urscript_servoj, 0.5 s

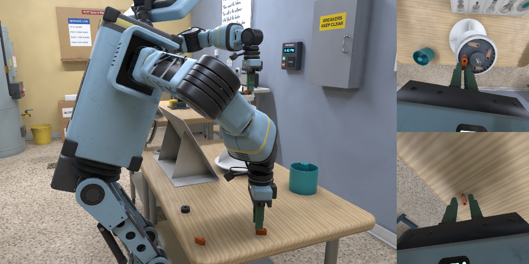R joints 88 86 -109 117 -113 54 60, 300 -451 40, 0 0 -100, 36 93 0, 26. L joints 131 9 -101 74 111 -88 52, 528 13 365, 0 0 -100, 19 98 0, 8. Torso joints 450. Base. Camera -125 -1123 494, 34 91 -24, 94 -35 -1
servoj([1.5374, 1.4954, -1.8957, 2.0341, -1.9768, 0.9506, 1.0483]) # right
rq_move(194) # right
servoj([2.2832, 0.1549, -1.7598, 1.2969, 1.9312, -1.5395, 0.9125]) # left
rq_move(236) # left
set_torso([0.450])
set_base([0.000, 0.000, 0.0000])

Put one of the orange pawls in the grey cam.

servoj([2.2735, 0.1563, -1.7623, 1.3011, 1.9233, -1.5316, 0.9110]) # left
rq_move(255) # left
